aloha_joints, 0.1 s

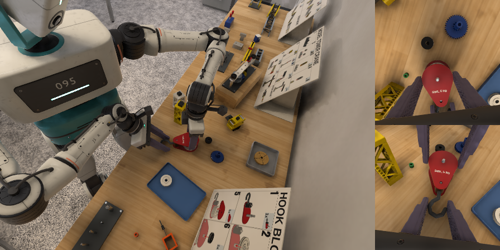R joints 82 -7 -105 113 41 -67 76, 297 207 19, 33 51 -80, 84 -54 0, 42. L joints 71 71 -72 128 86 -94 113, 351 291 55, 0 0 -100, 84 -54 0, 69. Torso joints 263. Base. Camera 617 3 725, -40 39 -83, 61 79 8
[1.247, 1.236, -1.259, 2.227, 1.494, -1.636, 1.971, 0.54, 1.438, -0.119, -1.835, 1.971, 0.712, -1.165, 1.319, 0.33, 0.263, 0.000, 0.000, 0.000]

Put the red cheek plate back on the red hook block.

[1.243, 1.237, -1.262, 2.227, 1.488, -1.630, 1.970, 0.49, 1.438, -0.119, -1.835, 1.972, 0.711, -1.166, 1.320, 0.27, 0.263, 0.000, 0.000, 0.000]
